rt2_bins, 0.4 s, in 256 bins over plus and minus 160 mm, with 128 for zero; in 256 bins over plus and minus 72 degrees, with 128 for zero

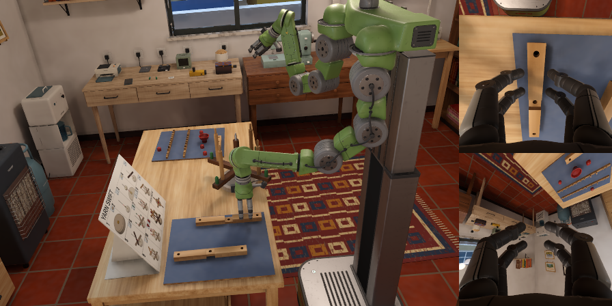R 355 -648 472, 54 -47 -70, 66 76 0, 30, tips 18 -23 146, 18 23 146, -18 23 147, -18 -23 147. L 489 104 49, 0 0 -100, 0 100 0, 37, tips 19 27 146, 18 -26 146, -18 -26 146, -18 26 147. Base. Camera 530 1345 1032, 0 -87 -50, -100 4 -7

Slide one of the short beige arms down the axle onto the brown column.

0 128 128 128 128 128 128 195 128 128 128 128 128 128 128 128 128 128 128 128 128 128 113 128 128 128 181 128 128 128 128 128 128 128 128 128 128 128 128 128 128 128
